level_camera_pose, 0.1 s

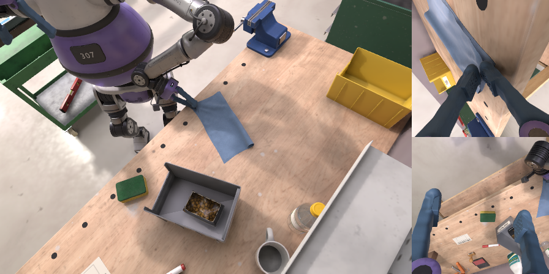R -476 363 492, 0 100 0, 100 0 6, 100. L -137 760 535, 78 54 -30, -51 84 19, 2. Camera 783, -10 89 45, 99 11 0
R381591373500600500600500506100 L466690384578554470449584519002

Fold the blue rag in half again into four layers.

L466690384578554470449584519004
